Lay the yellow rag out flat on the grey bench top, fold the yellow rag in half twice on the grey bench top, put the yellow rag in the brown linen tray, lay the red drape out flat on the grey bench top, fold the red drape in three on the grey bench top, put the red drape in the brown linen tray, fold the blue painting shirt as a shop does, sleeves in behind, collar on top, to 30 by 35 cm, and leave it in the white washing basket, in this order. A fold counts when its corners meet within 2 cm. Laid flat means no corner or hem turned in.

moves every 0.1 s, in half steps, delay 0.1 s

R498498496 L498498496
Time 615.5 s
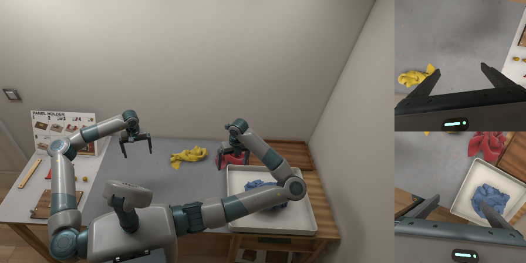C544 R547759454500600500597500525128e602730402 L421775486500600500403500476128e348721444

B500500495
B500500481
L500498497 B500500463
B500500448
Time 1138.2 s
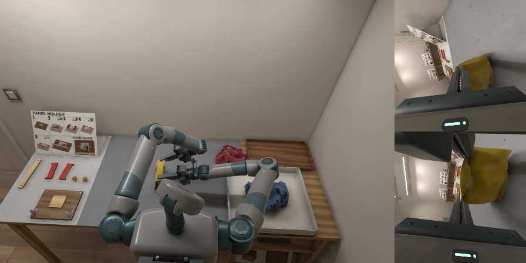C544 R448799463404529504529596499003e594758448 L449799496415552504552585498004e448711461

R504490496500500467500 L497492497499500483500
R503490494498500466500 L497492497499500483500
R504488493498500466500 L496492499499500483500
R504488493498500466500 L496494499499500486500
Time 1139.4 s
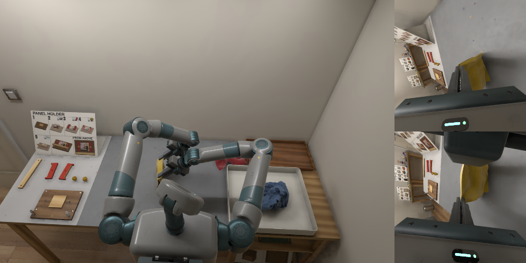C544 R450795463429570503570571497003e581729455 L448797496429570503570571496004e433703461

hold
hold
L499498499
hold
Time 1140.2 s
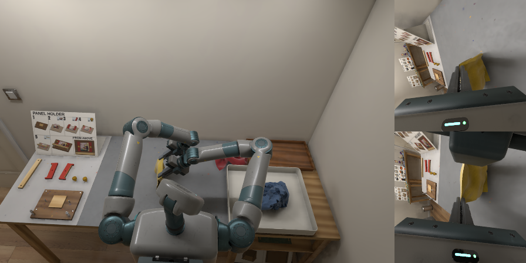C544 R451795463429571503571571497003e581729455 L448797496429570503570571496004e433703461

hold
hold
hold
hold
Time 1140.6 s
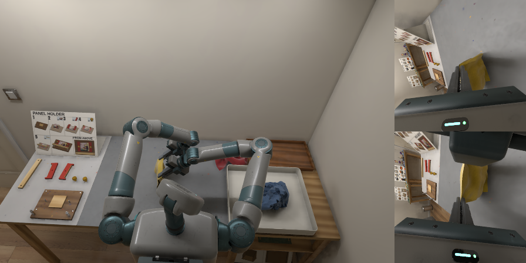C544 R451795463429571503571571497003e581729455 L448797496429570503570571496004e433703461

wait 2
R497494497500500497500 L497494497500500497500
R496488499501500496500 L494488497501500496500
R490480499501500493500 L491480498501498493500
R487474499500502492500 L491472498501498490500
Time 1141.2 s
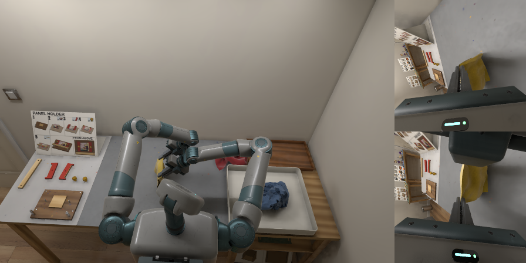C544 R450794463430572503571570497003e580728455 L448796496430571503571570497004e432702461

R486470498499502489500 L491468498499498489500
R487470499499502489500 L490468499499500489500
R489474498500500492500 L492474500498500490500
R491480498500500494500 L494480500
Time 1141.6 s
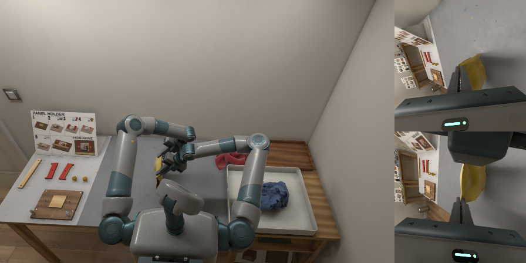C544 R448789463435576503576565496003e575721456 L446791496435576503576565497004e425698459

hold
L499494499501500499500
hold
hold
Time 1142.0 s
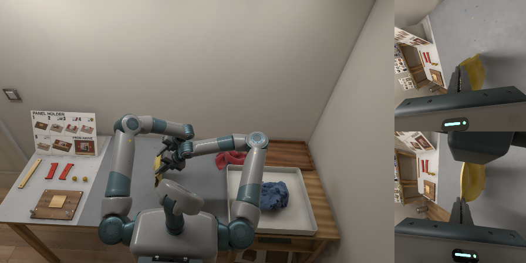C544 R448788463436576503576564496003e574720456 L446790496436577503577564497004e424697459

hold
hold
hold
R503500497
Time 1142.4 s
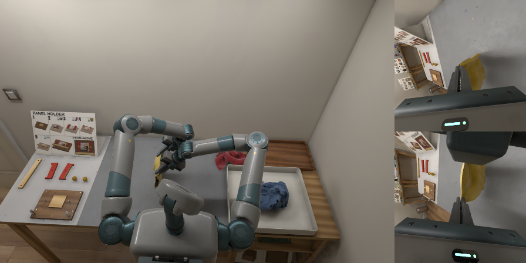C544 R448788463436576503576564496003e574720456 L446790496436577503577564497004e424697459

hold
hold
hold
hold
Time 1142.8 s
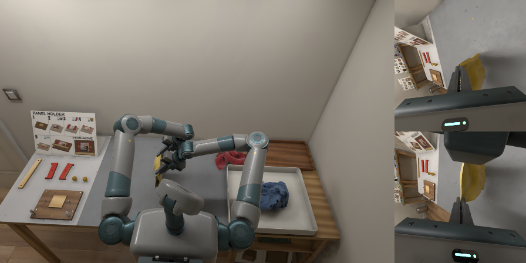C544 R448788463436576503576564496003e574720456 L446790496436577503577564497004e424697459

hold
hold
hold
hold
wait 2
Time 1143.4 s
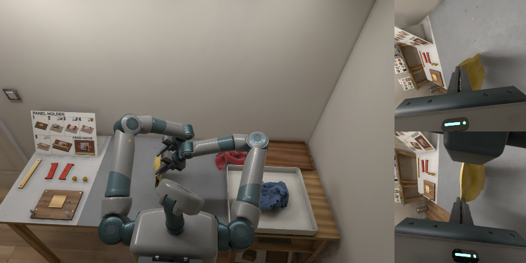C544 R448788463436576503576564496003e574720456 L446790496436577503577564497004e424697459

hold
R499496501504500496500 L500494503504502496500
R496494507508502494500 L502488507508502491500
R494492516515506489500 L502480515515506484500
R493492523522508485500 L504474522519508479500
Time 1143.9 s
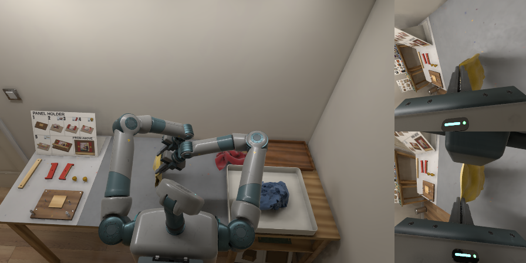C544 R448788464438578506578562498003e572718456 L446789497439579506579561498004e421695458

R493492529526508483500e453446495 L507468525524510476500
R493494531527510482500 L508466527526510475500
R497496533528510485500 L508466527527510476500
R499496534529510486500 L508466527529510477500
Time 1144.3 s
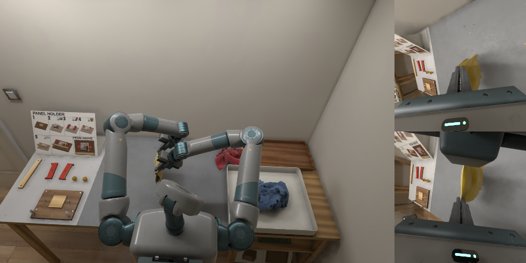C544 R447787469446582521584555502003e565709455 L447784502450584521586550501004e412690454

R503498535529510486500 L508468527530510479500e454472477
R506502535529510486500 L508470527530510479500
R507504536531510487500 L507472528529510480500
R506508538532510489500 L508474527530510482500
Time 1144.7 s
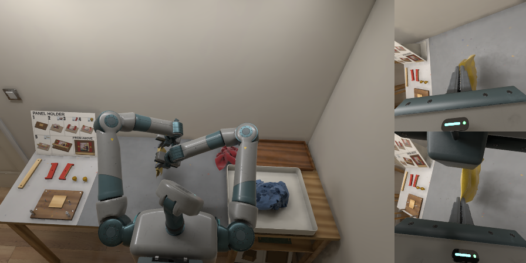C544 R447787476454581536588548506003e558705455 L449780507462585537592539504004e404685450

R508512539533510490500 L508476527532510483500
R510516539533510490500 L508478527533510481500
R512514540532510491500 L508480527533512481500
R511512542532510491500e459512506 L508480527533512481500
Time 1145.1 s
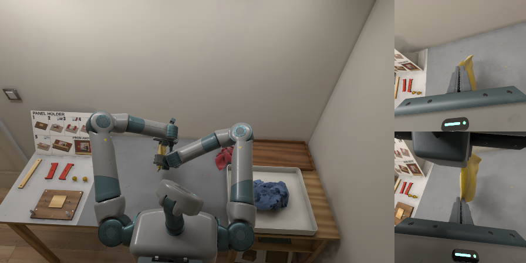C544 R449790482460576551590542509003e554706456 L450777511472581552595530505004e399684448

R509510543532512491500 L510480525530510482500e452520497
R509510543533512490500 L508480524530510482500e445538504
R508510545532510489500 L507482525530510482500
R506510546532510489500 L506484527533510481500
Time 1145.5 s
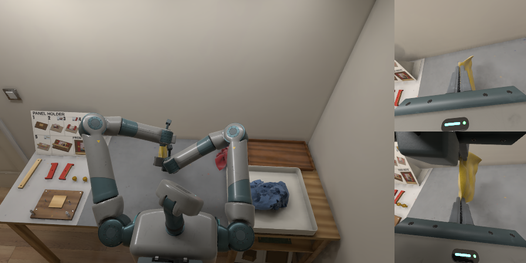C544 R450792490468566568593534510003e545708457 L451773516484572568598519503004e389687447

R505510548531510490500 L504484528533510481500
R507510549531510490500 L504482525533510481500
R507510552532510491500 L505484524530512482500
R507510552532510491500 L507484525532512480500
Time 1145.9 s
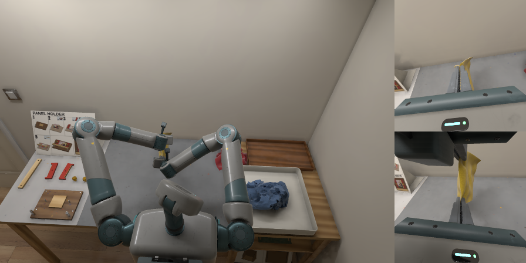C544 R451794498476555580596527510003e538712458 L451771521495559580600508500004e381694447

R508510553531510490500 L507486525532512480500
R510510552531510490500 L507488525530510482500e464552507
R508506545525508490500 L507488520526508486500
R506504532520506493500 L506490514519506491500
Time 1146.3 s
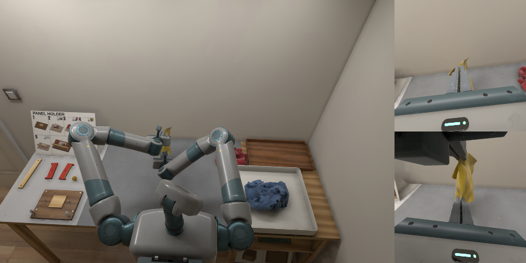C544 R452796507483543589598520509003e531717459 L452769525506545589600498495004e374701448

R504500517 L503494506511504494500
hold
R503498500
hold
